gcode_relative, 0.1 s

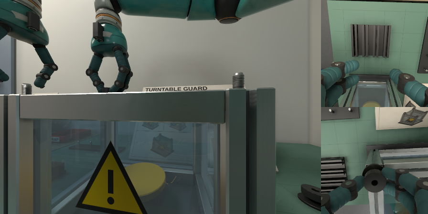R 483 17 220, 0 0 -100, -46 -89 0, 22, tips 0 -21 145, 12 18 146, -12 18 146. L 498 193 237, -1 0 -100, 88 -48 -1, 43, tips 0 31 145, 12 -30 146, -12 -30 146. Base. Head -17 0. Camera 187 -27 174, 96 -30 0, -30 -96 0

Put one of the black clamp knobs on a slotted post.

T1 G91 G1 X0.1 Y-0.1 Z-0.6 A0.0 B0.0 C0.0 S7.4
T2 G91 G1 X0.0 Y0.0 Z0.0 A0.0 B0.0 C0.0 S43.6
